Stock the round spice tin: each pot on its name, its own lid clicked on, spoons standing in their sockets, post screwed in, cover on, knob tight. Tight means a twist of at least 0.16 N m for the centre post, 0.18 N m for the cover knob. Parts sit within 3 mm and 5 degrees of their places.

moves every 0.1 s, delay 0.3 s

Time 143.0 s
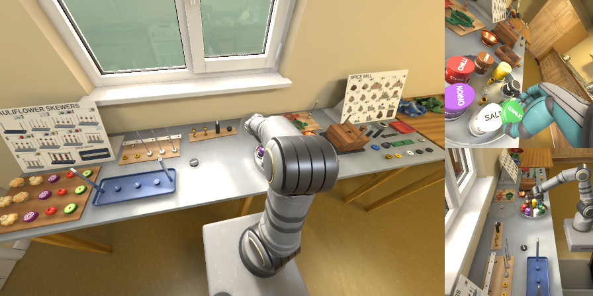C548 R560632351500600500597500476038t513513605i518564605m503563605e528548286

R505509498
R501506500
R500504501500500499500
hold
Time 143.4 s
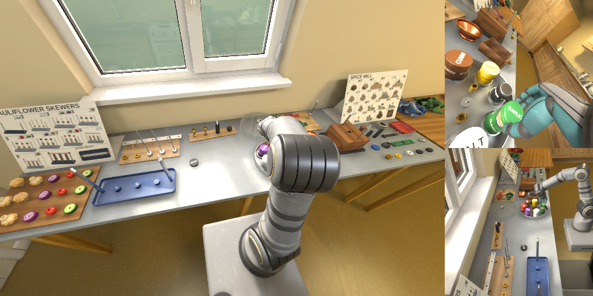C548 R566635349500600500595501469038t513513605i518564605m503563605e529548288

hold
hold
hold
hold
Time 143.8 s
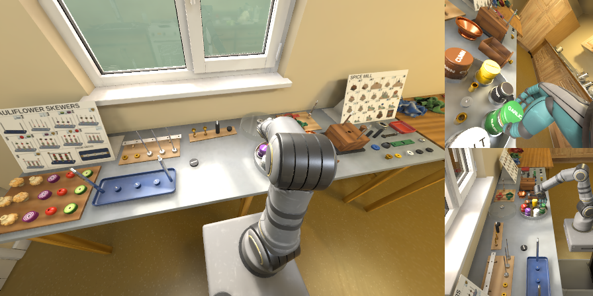C548 R566636349500600500595500469038t513513605i518564605m503563605e529548288

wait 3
R499505500
R499509500
R499512500
R500511501
R500511500
R500509500
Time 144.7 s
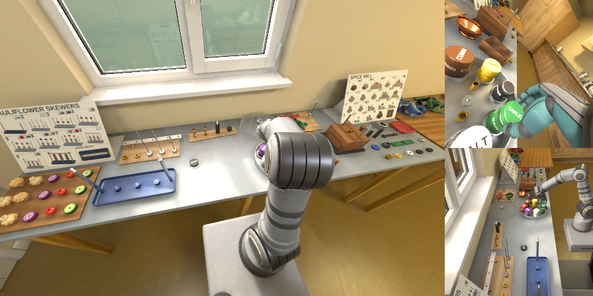C548 R566638349500600500595500469038t513513605i518564605m503563605e528548290

R500507500
hold
hold
hold
